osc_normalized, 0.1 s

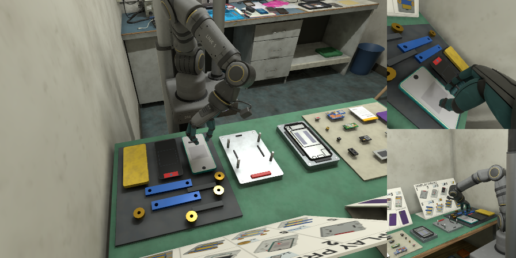R 456 -52 873, 0 -1 -100, 1 -100 1, 19, tips 13 23 105, 18 55 106, 4 56 106. Base. Camera 921 -167 1337, -74 14 -66, 22 97 -4

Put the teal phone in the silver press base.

[-0.005, -0.008, -0.021, 0.000, 0.000, 0.000, -0.19, 0.000, -0.033, 0.006, 0.000, 0.032, 0.006, 0.000, 0.021, 0.006, 0.000, 0.000, 0.000]
